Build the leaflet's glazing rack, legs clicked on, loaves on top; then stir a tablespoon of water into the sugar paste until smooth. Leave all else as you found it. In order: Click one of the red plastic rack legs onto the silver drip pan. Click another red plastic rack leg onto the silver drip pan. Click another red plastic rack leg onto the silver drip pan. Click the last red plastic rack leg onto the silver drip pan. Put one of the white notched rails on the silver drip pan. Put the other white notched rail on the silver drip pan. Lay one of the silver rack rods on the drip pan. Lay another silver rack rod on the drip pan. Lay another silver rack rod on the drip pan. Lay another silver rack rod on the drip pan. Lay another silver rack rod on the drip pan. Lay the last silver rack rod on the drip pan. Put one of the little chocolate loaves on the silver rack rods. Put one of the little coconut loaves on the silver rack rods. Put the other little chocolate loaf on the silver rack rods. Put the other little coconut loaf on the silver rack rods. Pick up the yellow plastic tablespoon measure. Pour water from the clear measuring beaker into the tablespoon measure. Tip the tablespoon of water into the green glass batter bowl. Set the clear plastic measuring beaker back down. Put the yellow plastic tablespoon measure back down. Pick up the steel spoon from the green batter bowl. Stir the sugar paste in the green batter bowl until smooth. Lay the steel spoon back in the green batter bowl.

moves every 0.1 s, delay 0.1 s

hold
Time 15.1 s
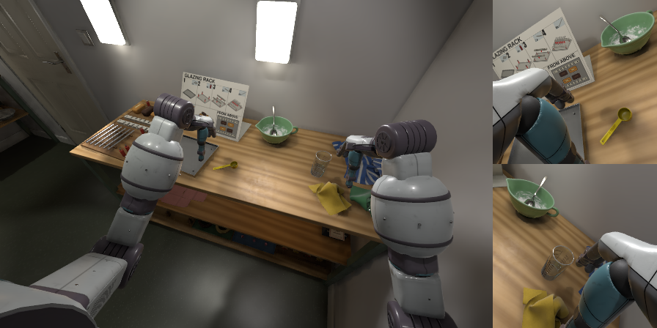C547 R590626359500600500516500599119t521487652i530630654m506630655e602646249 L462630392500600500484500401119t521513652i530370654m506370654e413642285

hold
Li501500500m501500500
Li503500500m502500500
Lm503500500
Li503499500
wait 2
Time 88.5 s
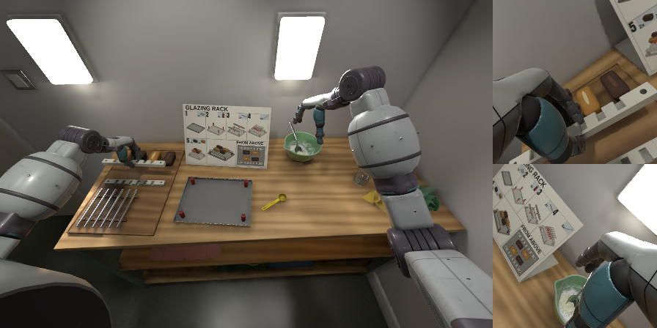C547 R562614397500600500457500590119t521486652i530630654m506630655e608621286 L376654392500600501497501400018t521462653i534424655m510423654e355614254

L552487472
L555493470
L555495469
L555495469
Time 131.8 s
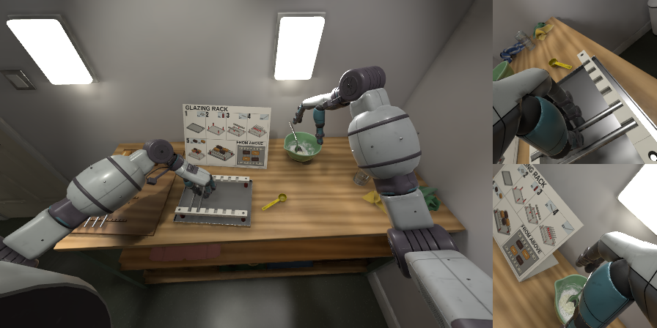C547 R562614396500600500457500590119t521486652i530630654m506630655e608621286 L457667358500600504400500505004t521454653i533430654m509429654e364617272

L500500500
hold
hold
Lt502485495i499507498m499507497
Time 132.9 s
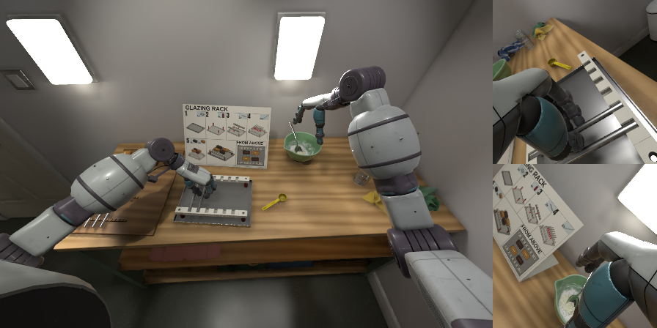C547 R562614396500600500457500590119t521486652i530630654m506630655e608622286 L457667358500600501400500505009t521457653i533428654m509428654e365617274

Lt501505500
hold
hold
Lt500502501
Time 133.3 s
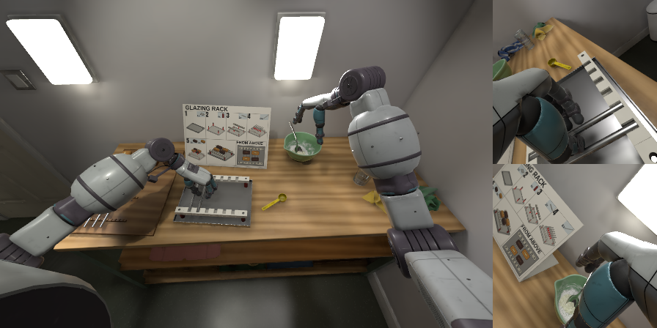C547 R562614396500600500457500590119t521486652i530630654m506630655e608621286 L457667358500600501400500505017t521460652i533423654m509423654e365617274

hold
Lt500502501
Lt500502501
L500501500499500500500
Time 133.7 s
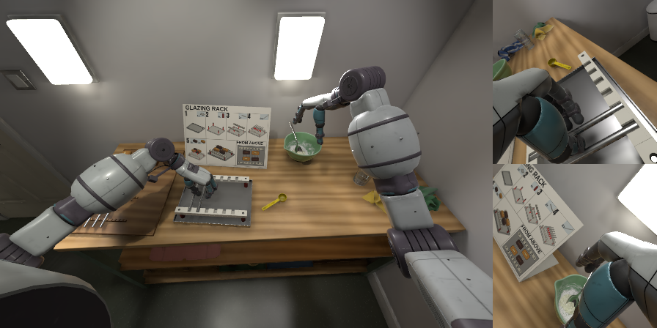C547 R562614396500600500457500590119t521486652i530630654m506630655e608621286 L457667358500600501400500505018t521461653i533423654m509423654e365617274

L499498500
L498487499
L493475497
L473475496
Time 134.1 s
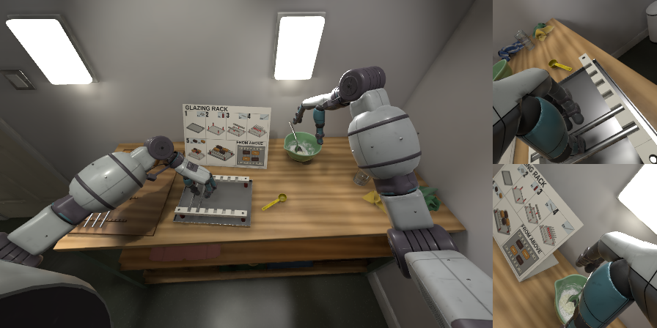C547 R562614396500600500457500590119t521486652i530630654m506630655e608621286 L456662358500600500400500505019t521462654i533423654m509423654e364615274

L451483495500499500500t500499499
L436494494
L432501494
L434502494
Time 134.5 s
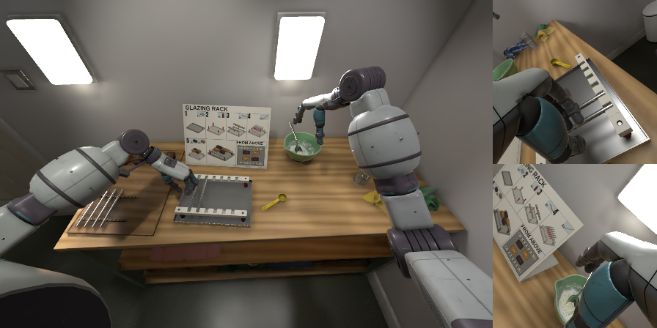C547 R562614396500600500457500590119t521486652i530630654m506630655e608622286 L432658355500600501400500504018t521461653i533423654m509423654e351602264

L437499494
L437498494499499501500
L436499494
L435499493
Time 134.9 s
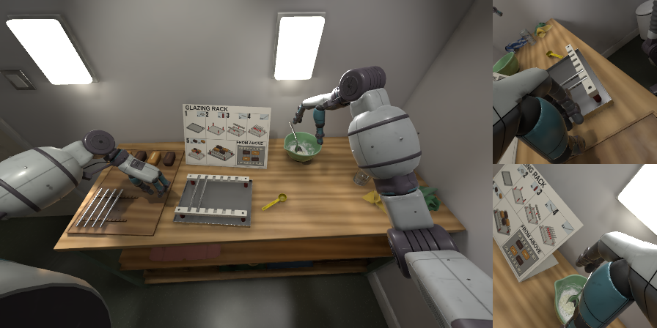C547 R562614396500600500457500590119t521486652i530630654m506630655e608622286 L409657353501600500400501503018t521461653i533423654m509423654e343592257

L435500493
L434499493500499501500
L434499493
L437505493
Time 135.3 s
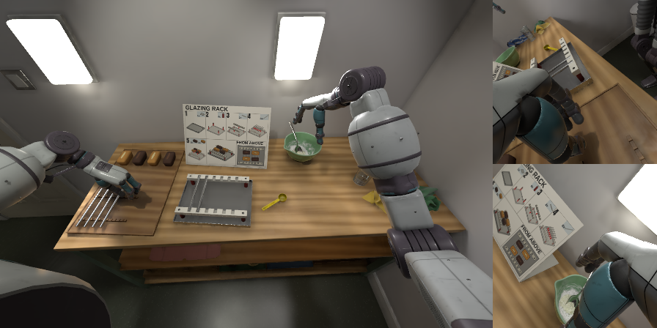C547 R562614396500600500457500590119t521486652i530630654m506630655e608622286 L378657350501600501400501502018t521461653i533423654m509423654e336577248

L445514494e499499495
L464523497e502506500
L483526499e504511503
L495522499
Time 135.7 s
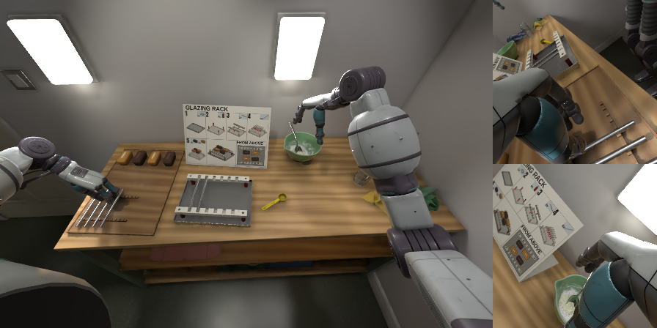C547 R562614397500600500457500590119t521486652i530630654m506630655e608622287 L362663348501600500400501502018t521461653i533423654m509423654e336578247

L499512500
L500504500
hold
hold
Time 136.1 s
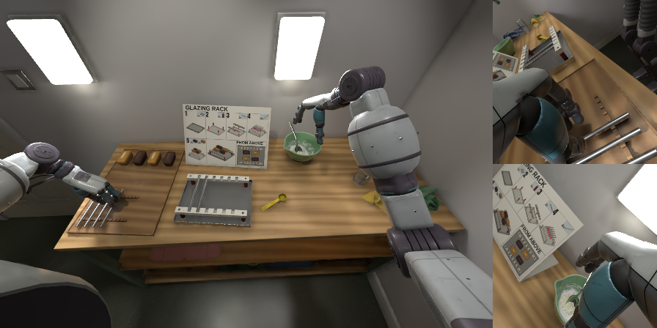C547 R562614397500600500457500590119t521486652i530630654m506630655e608621287 L361668348500600500400500502018t521461653i533423654m509423654e337582248

hold
L501508500
L501516500
L501520499
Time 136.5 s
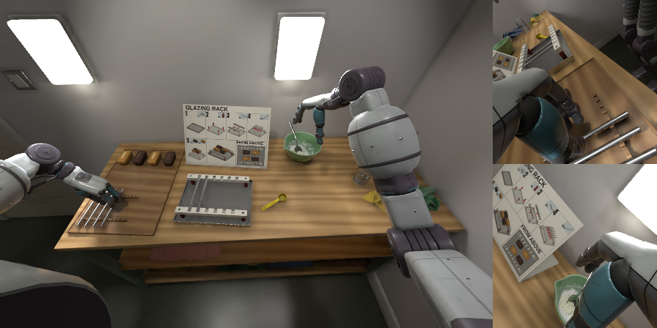C547 R562614397500600500457500590119t521486652i530630654m506630655e608621287 L362670348500600500400500503018t521461653i533423654m509423654e337582248

L500519500
L500514500
L501510499
L500505500t500502501
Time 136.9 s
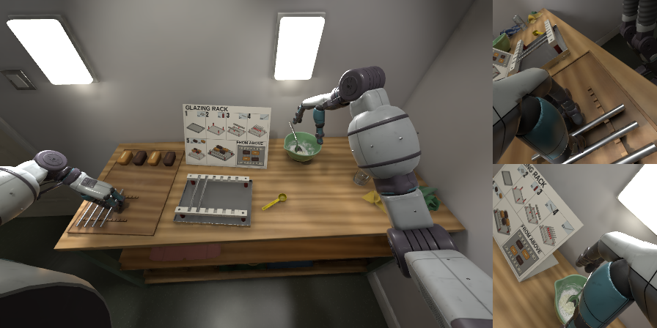C547 R562614397500600500457500590119t521486652i530630654m506630655e608621286 L362677348500600500400500502016t521460652i533423654m509423654e340588248

hold
Lt500503501
Li501499500
Lt500501501i501500500m500501500
Lt500497500i500504500m500504500
hold
